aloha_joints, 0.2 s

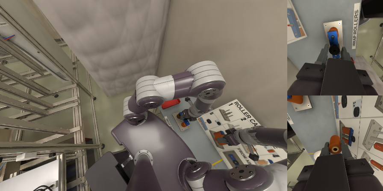R joints 14 15 30 112 0 22 -82, 366 -266 1034, 0 0 -100, 93 -37 0, 38. L joints -39 24 34 101 1 21 -92, 329 -35 993, -1 -1 -100, -76 65 0, 43. Torso joints 831. Base. Camera -14 45 1687, 31 34 -89, 73 -69 0
[-0.689, 0.416, 0.587, 1.764, 0.023, 0.374, -1.610, 0.45, 0.244, 0.263, 0.527, 1.960, 0.000, 0.390, -1.438, 0.40, 0.831, 0.000, 0.000, 0.000]

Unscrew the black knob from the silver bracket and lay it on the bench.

[-0.694, 0.412, 0.592, 1.764, 0.002, 0.367, -2.075, 0.45, 0.244, 0.262, 0.527, 1.960, 0.000, 0.390, -1.438, 0.26, 0.831, 0.000, 0.000, 0.000]
